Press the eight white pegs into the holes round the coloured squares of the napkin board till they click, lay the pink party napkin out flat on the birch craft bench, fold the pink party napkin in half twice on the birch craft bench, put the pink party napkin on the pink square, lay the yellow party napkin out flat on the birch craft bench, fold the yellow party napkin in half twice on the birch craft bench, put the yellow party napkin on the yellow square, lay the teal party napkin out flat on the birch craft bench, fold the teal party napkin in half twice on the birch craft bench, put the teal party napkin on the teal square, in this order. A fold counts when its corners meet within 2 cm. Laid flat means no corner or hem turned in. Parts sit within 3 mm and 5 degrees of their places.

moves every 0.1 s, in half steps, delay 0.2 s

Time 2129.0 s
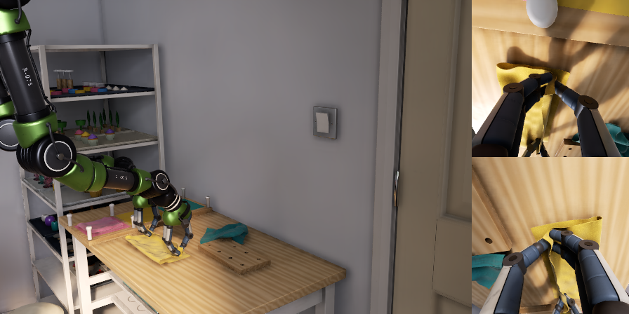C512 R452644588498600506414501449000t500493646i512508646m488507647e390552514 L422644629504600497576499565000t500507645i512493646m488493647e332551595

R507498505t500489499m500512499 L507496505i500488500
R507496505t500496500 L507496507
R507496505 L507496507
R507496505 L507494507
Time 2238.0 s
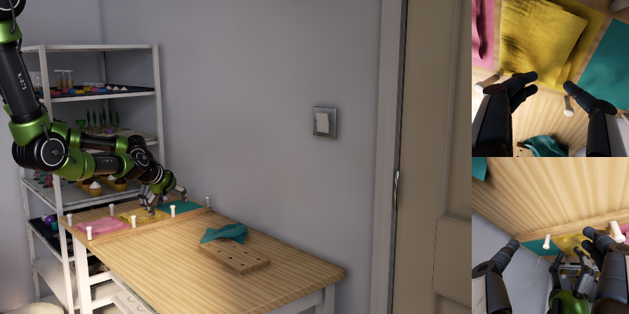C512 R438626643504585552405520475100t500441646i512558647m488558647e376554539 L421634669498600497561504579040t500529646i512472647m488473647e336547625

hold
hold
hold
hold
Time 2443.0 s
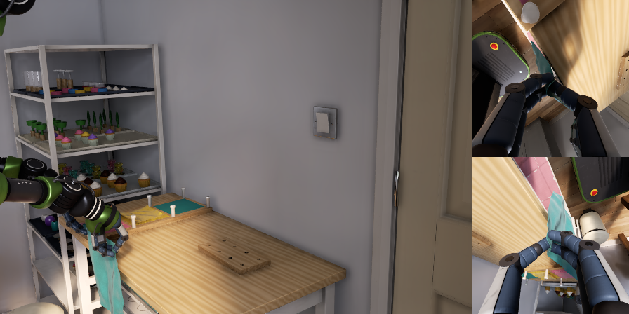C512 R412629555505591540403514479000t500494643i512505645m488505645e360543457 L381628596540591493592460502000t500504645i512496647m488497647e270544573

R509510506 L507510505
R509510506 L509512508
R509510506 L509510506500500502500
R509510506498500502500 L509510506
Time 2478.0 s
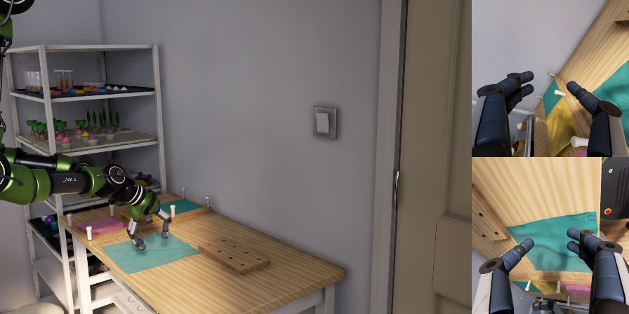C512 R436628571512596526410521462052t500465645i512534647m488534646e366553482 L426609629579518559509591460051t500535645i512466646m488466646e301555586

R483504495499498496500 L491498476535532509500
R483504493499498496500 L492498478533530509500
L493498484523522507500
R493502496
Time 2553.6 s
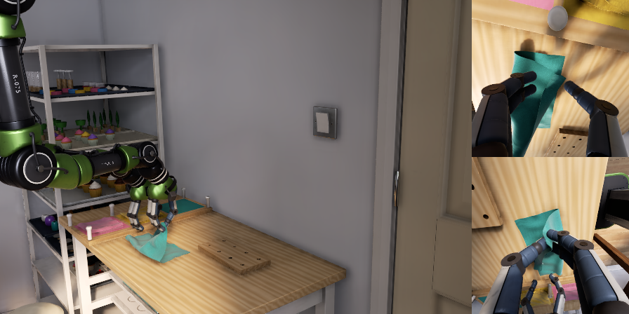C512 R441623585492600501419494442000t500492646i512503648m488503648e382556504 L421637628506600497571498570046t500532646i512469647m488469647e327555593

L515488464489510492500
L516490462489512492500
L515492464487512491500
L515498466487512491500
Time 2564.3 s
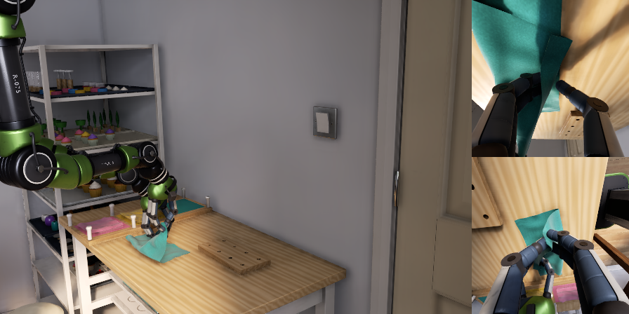C512 R441623585492600501419494442000t500492646i512503648m488503648e382556504 L434643618517596478583498556016t500517645i512484646m488484646e335553596

L499500514505500503500
L499500514505500505500
L497500516505500505500
L497500516505500505500
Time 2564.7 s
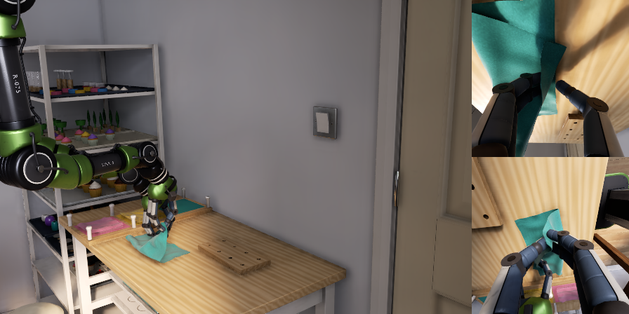C512 R441623585492600501419494442000t500492646i512503648m488503648e382556504 L434644620515597481583498556016t500517645i512484646m488484646e336553597

L495502515505500503500
L495502517505500503500
L493502517505498503500
L495498517505498503500
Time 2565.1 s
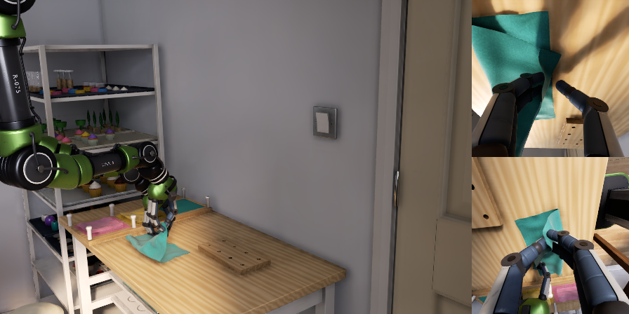C512 R441623585492600501419494442000t500492646i512503648m488503648e382556504 L434644623512598483583499556016t500517645i512484646m488484646e338552597

L493498515505498503500
L493498515505498505500
L493500513505500505500
L494500511505500503500
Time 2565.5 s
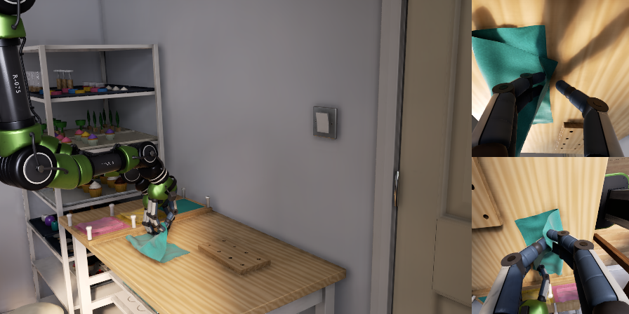C512 R441623585492600501419494442000t500492646i512503648m488503648e382556504 L433644626511598486583499556016t500517645i512484646m488484646e338552598

L494500509
hold
L498498502
hold
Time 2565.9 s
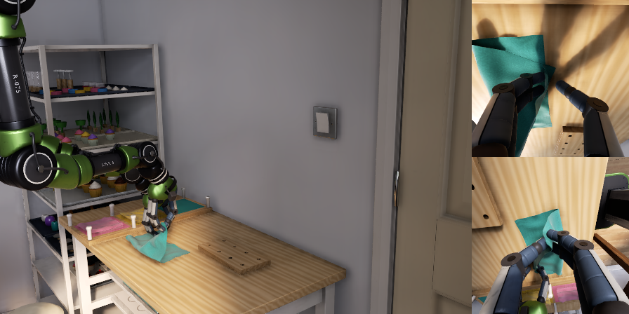C512 R441623585492600501419494442000t500492646i512503648m488503648e382556504 L432644628509599489583499556016t500517645i512484646m488484646e339552598

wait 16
L497498495t500504500i500496500m500496500
L494496491
L489496484
L487498481498500500500
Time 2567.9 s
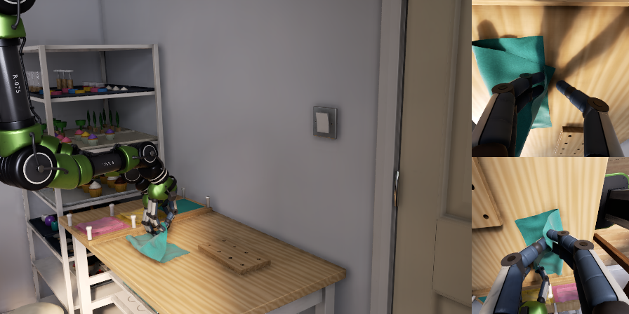C512 R441623585492600501419494442000t500492646i512503648m488503648e382556504 L432644628509599489582499557019t500519645i512482646m488482646e339552598

L486498479
L488496479496498499500
L488498477
L491498476496498497500
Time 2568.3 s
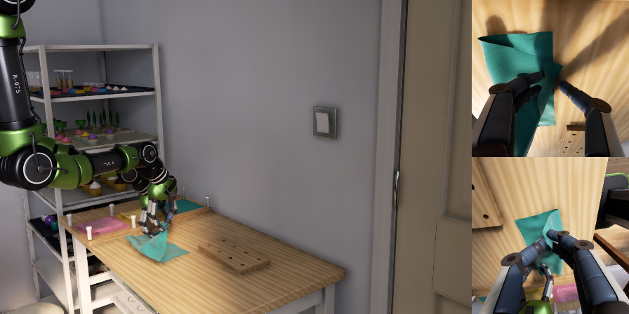C512 R441623585492600501419494442000t500492646i512503648m488503648e382556504 L430644625509599488582499557024t500521645i512480646m488480646e336553597

L494498476495500495500
L497498475493502495500
L501500476493502495500
L503500476493502495500
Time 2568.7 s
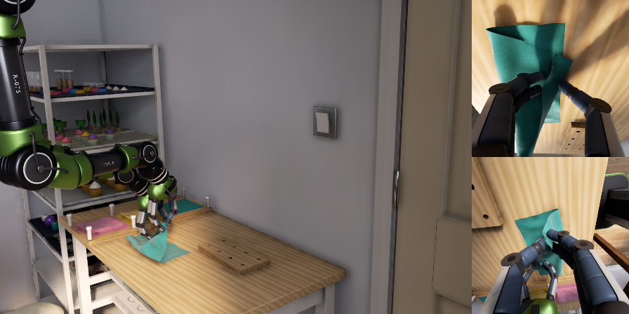C512 R441623585492600501419494442000t500492646i512503648m488503648e382556504 L429644621511598486582499557024t500521645i512480646m488480646e333554595

L507500477491502494500
L507498477491502492500
L506498479
L503498484495500495500
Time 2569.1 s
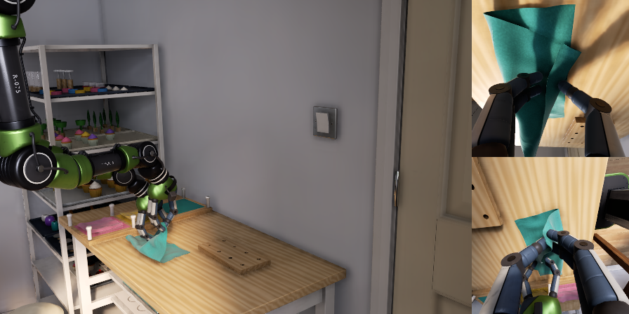C512 R441623585492600501419494442000t500492646i512503648m488503648e382556504 L430644617513597481583499556024t500521645i512480646m488480646e332554595

L502498490496500497500
hold
hold
hold
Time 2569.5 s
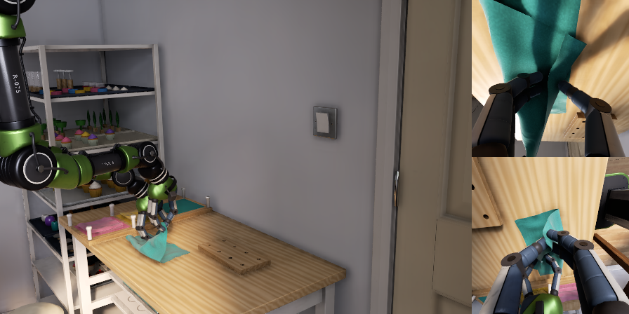C512 R441623585492600501419494442000t500492646i512503648m488503648e382556504 L431644615516596479583499556024t500521645i512480646m488480646e332554594

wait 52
L502498500
L505498503
L509498508
L510498510
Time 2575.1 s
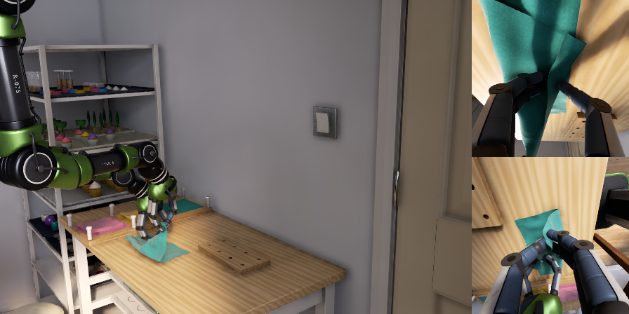C512 R441623585492600501419494442000t500492646i512503648m488503648e382556504 L431644615516596478583499556024t500521645i512480646m488480646e332554594

L512498513
L512498511
L512496511500500498500
L512496511
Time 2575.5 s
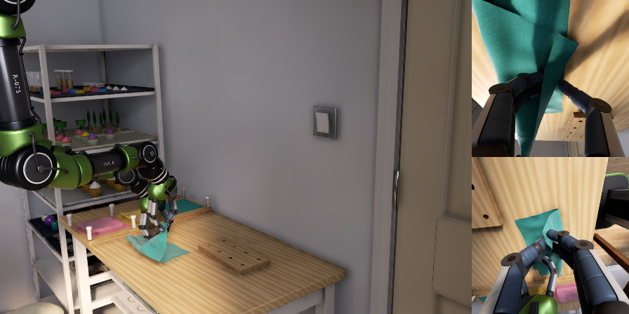C512 R441623585492600501419494442000t500492646i512503648m488503648e382556504 L433644616516596478583499556024t500521645i512480646m488480646e334553595

L510498510
L510498510
L510498510
L508498510
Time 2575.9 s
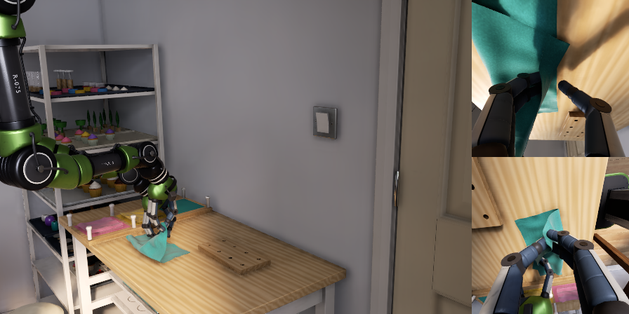C512 R441623585492600501419494442000t500492646i512503648m488503648e382556504 L435643618517596478583498556024t500521645i512480646m488480646e337553596

hold
hold
hold
hold
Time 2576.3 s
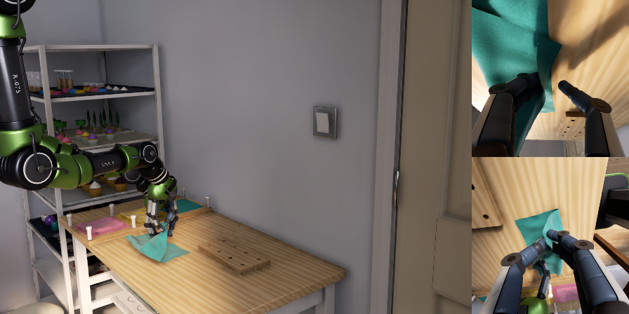C512 R441623585492600501419494442000t500492646i512503648m488503648e382556504 L437643620517596478583498556024t500521645i512480646m488480646e339552597

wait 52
L498498502500502500500
L497500504502502500500
L495500507
L494500509504500503500
L494500511504500503500
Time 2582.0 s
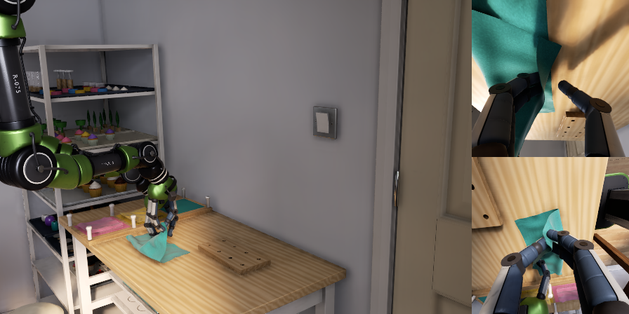C512 R441623585492600501419494442000t500492646i512503648m488503648e382556504 L436643620516596478583498555024t500521645i512480646m488480646e339552598

L494500511505500503500
L494500511505500503500
L494500509505500503500
L496500509504500503500
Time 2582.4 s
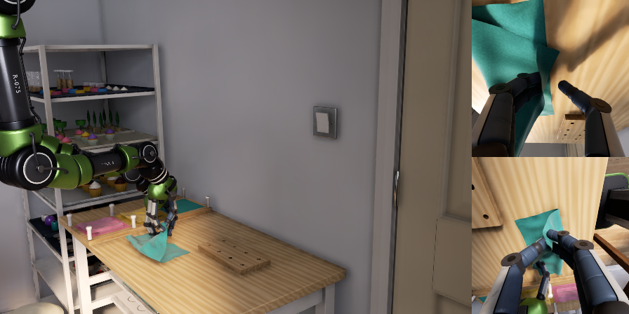C512 R441623585492600501419494442000t500492646i512503648m488503648e382556504 L436644622515597480583498555024t500521645i512480646m488480646e339552598

L496500507504500503500
L497500504502500502500
hold
hold
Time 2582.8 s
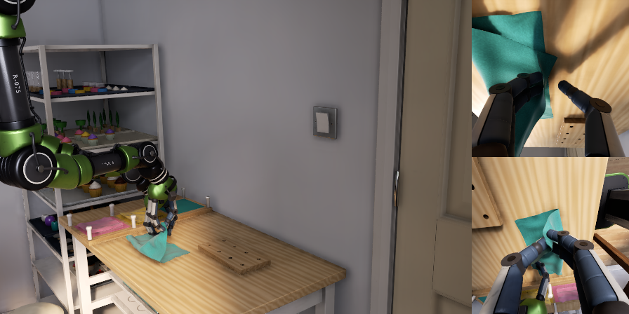C512 R441623585492600501419494442000t500492646i512503648m488503648e382556504 L435644624513598483583498555024t500521645i512480646m488480646e339552598

hold
hold
L498498500
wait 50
L496498497t500496500i500504500m500504500
L493498496t500495500
L491500494t500495500i500504500m500504500
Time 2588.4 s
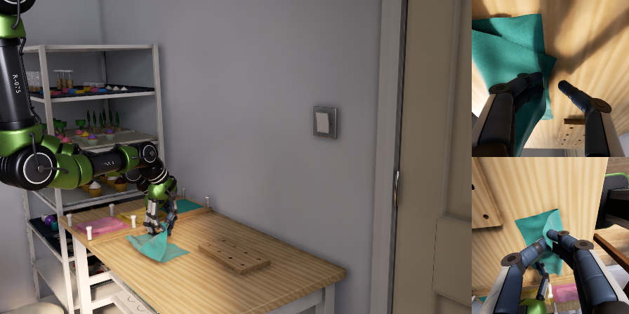C512 R441623585492600501419494442000t500492646i512503648m488503648e382556504 L435644624513598483583499555024t500521645i512480646m488480646e340552598

L489500494t500495500i500505500m500504500
Lt500495500m500504500
Lt500495500i500505500m500504500
Lt500495500i500505500m500504500
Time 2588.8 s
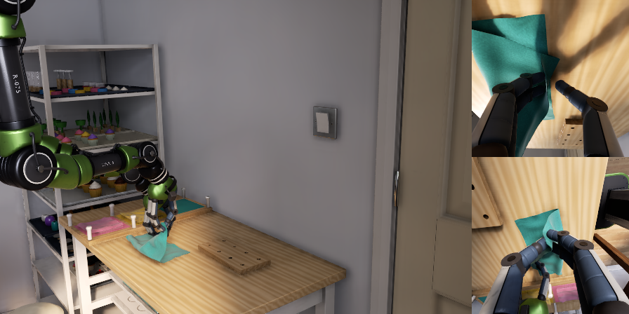C512 R441623585492600501419494442000t500492646i512503648m488503648e382556504 L434644623513598483583499555015t500516645i512484646m488484646e338552598

Lt500495500i500505500m500504500
Lt500495500i500505500m500504500
Lt500495500i500505500m500505500
Lt500495500i500505500m500505500
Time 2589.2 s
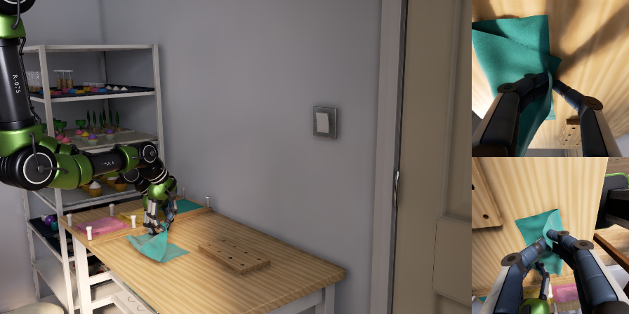C512 R441623585492600501419494442000t500492646i512503648m488503648e382556504 L433644623513598483583499555004t500510645i512490647m488489646e338552597

Lt500495500i500505500m500505500
Lt500495500i500506500m500505500
Li500507499m500506499
Lt500498499m500507499
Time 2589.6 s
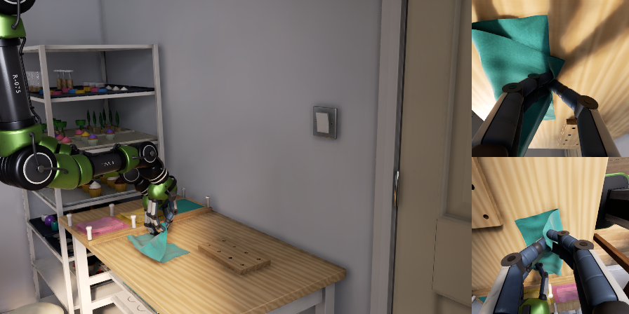C512 R441623585492600501419494442000t500492646i512503648m488503648e382556504 L433644623513598483583499555000t500506646i512493647m488493647e338552597

Lt500493497i500506497m500505498
Lt500489495i500508496m500507497
Lt500486493i500510495m500509495
hold
Lt500487494
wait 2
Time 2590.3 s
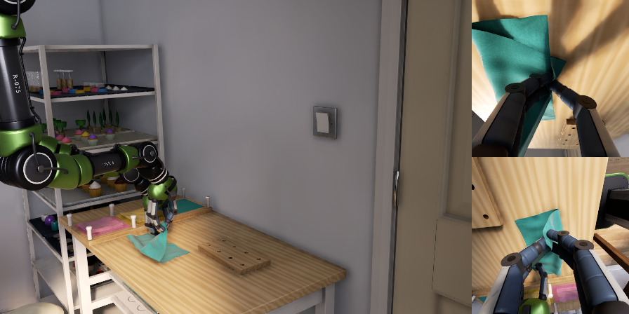C512 R441623585492600501419494442000t500492646i512503648m488503648e382556504 L433644623513598483583499555000t500505647i512495648m488494647e338552597

L494494501502498500500
L489488502
L485480503504496503500
L481474504504496503500
L479472504504496503500
L477472504504496503500
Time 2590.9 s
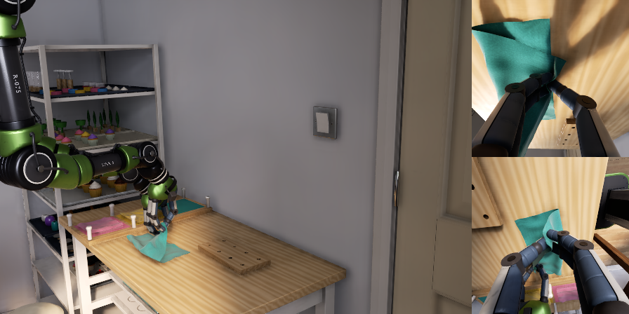C512 R441623585492600501419494442000t500492646i512503648m488503648e382556504 L432643624512598484583499556000t500505647i512495648m488494647e336553597

R498498500500498500500 L477470504504496503500
L475472501501494504500
R498500500 L476472499501494504500
R496500499502498498500 L474474497501494506500
